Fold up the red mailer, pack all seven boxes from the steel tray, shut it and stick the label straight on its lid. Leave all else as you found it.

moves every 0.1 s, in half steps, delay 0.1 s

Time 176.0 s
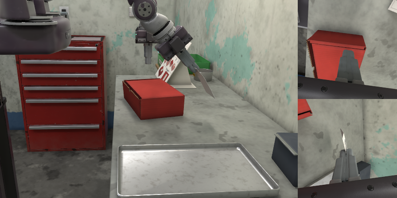C519 R535544452566574512572433515000e461442435 L500556526503598483597501526000e455445527

R440502595500490509500
R440502595498492508500
R439502592500492509500
R440502589500490509500
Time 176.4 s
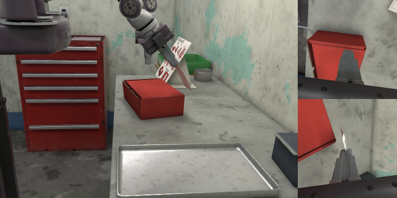C519 R522544472561578514575437520000e459438445 L500556526503598483597501526000e455446527

R449502575500490509500
R461502557501492507500
R479500530500494504500
R491500509
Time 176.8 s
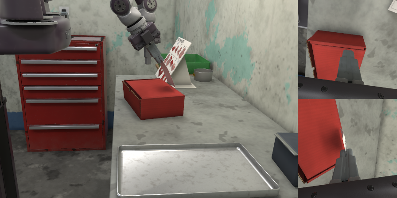C519 R511545489556581518577442525000e456436455 L500556526503598483597501526000e455446527

hold
R498498499502500501500
L498498499
R498500499
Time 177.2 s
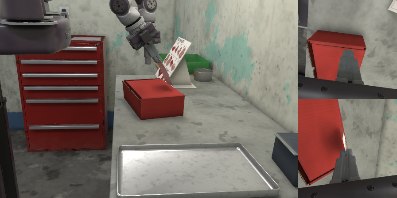C519 R510545490555582518578443526000e456436456 L500556526503598483597501526000e455446527

R497512501
R497522501
R496522500
R490518497 L498498495
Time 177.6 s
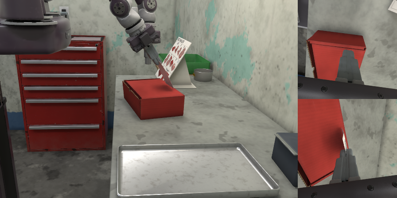C519 R510548490554582518578443526000e457438456 L500556526503598483597501526000e455446527

R477524493503500495500 L503502472504498502500
R463532489504500488500 L509506446505496503500
R461540485504500488500 L512508426506498501500
R464546487504500491500 L513508415506498501500
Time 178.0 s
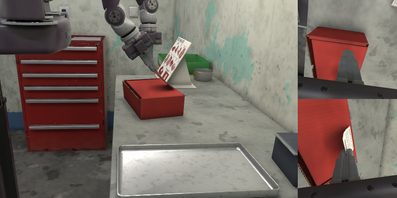C519 R506554489558579519575439525000e455444457 L502557521502599485596502527000e457446523

R473548491504500491500 L515510411506496501500
R483544494502500492500 L516512410506496501500
R490530497 L514520413505498503500
R495518497501498498500 L510528420505498503500
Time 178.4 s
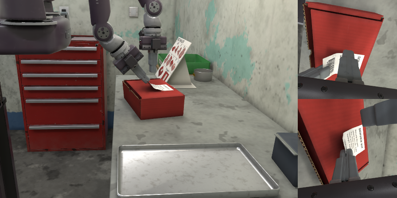C519 R500564487563575521571434524000e453454460 L505560502501600491596502529000e460449511

R496508498 L505540440506496501500
R496502498500500500500 L502546461504496500500
L498536481
L498520495
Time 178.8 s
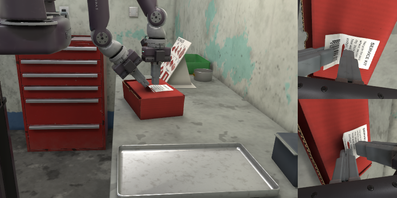C519 R500567487564574522570432523000e453457461 L507568489499600496595502532000e464457501

L500510500
L499508502
L497506501
hold
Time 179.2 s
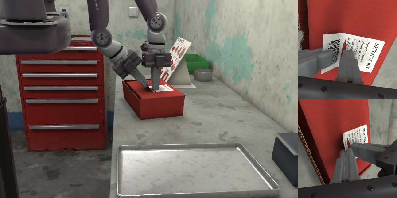C519 R500567487564574522570432523000e453457461 L508571488499600496595502532000e465459500

hold
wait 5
R500494500499500502516
R502488501 L497506501
R490490497
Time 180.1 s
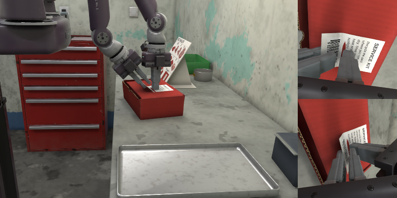C519 R500566487564574522570433523016e453457461 L508571488500600496595502532000e465459500

R474494494
R462498490
R456498485
R454488484
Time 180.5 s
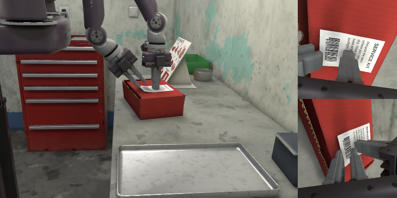C519 R494566485563574522570433523016e451455461 L508571488500600496595501532000e465459500

R458478486
R473484491
R492494498
hold
